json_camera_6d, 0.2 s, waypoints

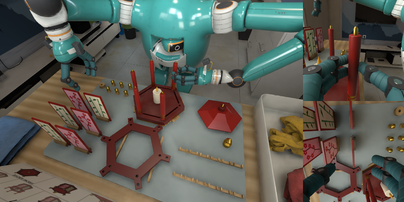R -227 -73 518, 6 67 74, 33 -72 61, 60, tips 0 -39 145, 12 38 147, -12 38 147. L 103 -117 663, -95 -14 29, 29 -73 62, 11, tips 0 15 145, 12 -13 146, -12 -14 146. Base. Camera 1340, -7 -67 -74
{"right": {"position": [-0.227, -0.073, 0.518], "rotation": [-0.943, -0.202, 0.263, 0.325, -0.719, 0.615], "gripper": 0.060, "thumb": [0.000, -0.039, 0.145], "index": [0.012, 0.038, 0.147], "middle": [-0.012, 0.038, 0.147]}, "left": {"position": [0.103, -0.117, 0.663], "rotation": [-0.128, -0.672, -0.729, 0.294, -0.728, 0.620], "gripper": 0.011, "thumb": [0.000, 0.015, 0.145], "index": [0.012, -0.013, 0.146], "middle": [-0.012, -0.014, 0.146]}, "base": [0.000, 0.000, 0.000]}

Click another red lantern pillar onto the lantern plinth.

{"right": {"position": [-0.227, -0.072, 0.518], "rotation": [-0.941, -0.209, 0.268, 0.334, -0.717, 0.612], "gripper": 0.060, "thumb": [0.000, -0.039, 0.145], "index": [0.012, 0.038, 0.147], "middle": [-0.012, 0.038, 0.147]}, "left": {"position": [0.104, -0.115, 0.664], "rotation": [-0.111, -0.673, -0.731, 0.293, -0.725, 0.623], "gripper": 0.001, "thumb": [0.000, -0.010, 0.131], "index": [0.012, 0.009, 0.136], "middle": [-0.012, 0.008, 0.136]}, "base": [0.000, 0.001, 0.000]}
